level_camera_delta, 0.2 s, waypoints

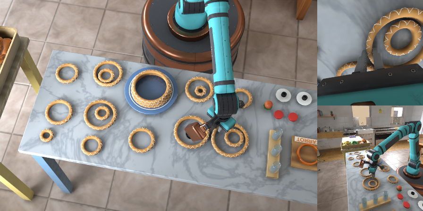R 238 1605 670, 0 100 0, 68 0 -73, 16. Camera 1620, -1 90 43, 100 1 0

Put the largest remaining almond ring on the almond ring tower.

R500497500500499500494
